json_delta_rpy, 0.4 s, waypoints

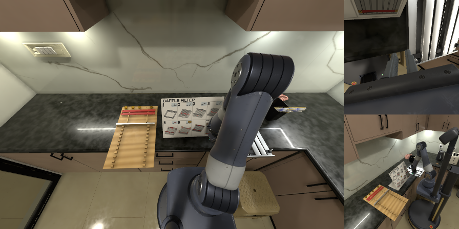R 349 -159 103, 8 -42 -90, 26 -87 43, 19. Base. Head 0 52. Camera 16 153 787, 62 0 -78, 0 -100 0

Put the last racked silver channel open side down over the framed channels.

{"arm": {"position": {"x": 8.2, "y": 152.7, "z": 6.1}, "rotation": {"roll": 10.2, "pitch": 1.9, "yaw": 15.8}}, "base": {"forward": 0.2, "left": 0.0, "turn_left": 0.0}, "head": {"pan": 0.0, "tilt": -0.1}}
